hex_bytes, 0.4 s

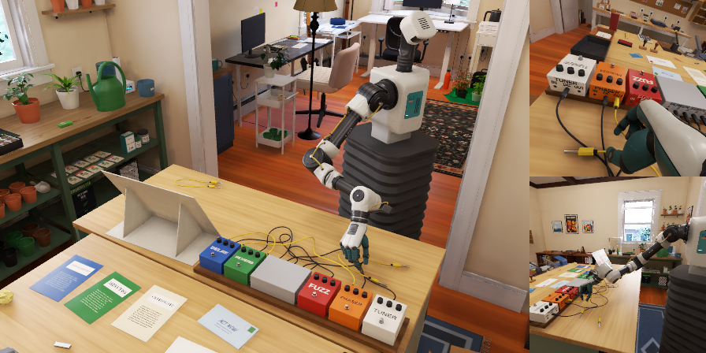R 326 982 1189, 28 93 -24, -70 3 -71, 11, tips 15 28 124, 15 65 126, 6 43 74, -10 40 66, -21 39 59. Base. Camera 1051, 0 48 88, 100 0 0

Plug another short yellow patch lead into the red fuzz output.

8AE7B08B78F38054D8E15800800800800800800800800800800800800800800800800800800
